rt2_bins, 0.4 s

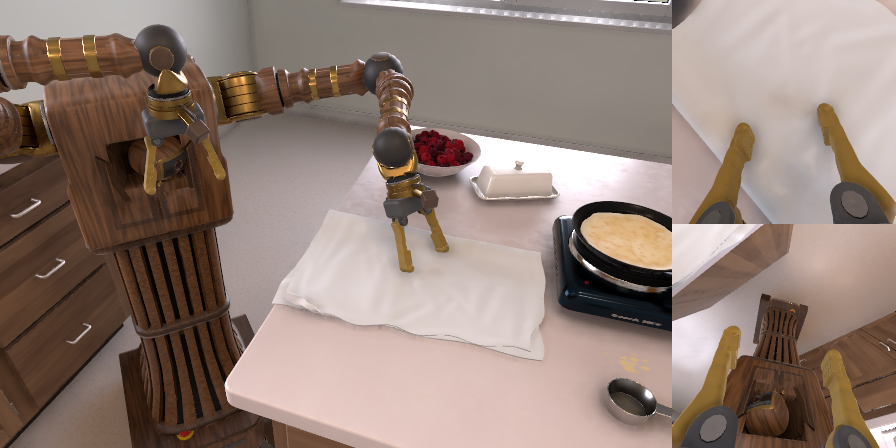R 362 42 1096, 0 0 -100, 0 -100 0, 100. L 542 422 934, 48 11 -87, 22 -98 0, 80. Camera 1116 -41 1514, -73 35 -58, 43 90 1

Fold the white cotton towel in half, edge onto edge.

0 128 128 128 128 128 128 0 119 106 167 121 140 144 90
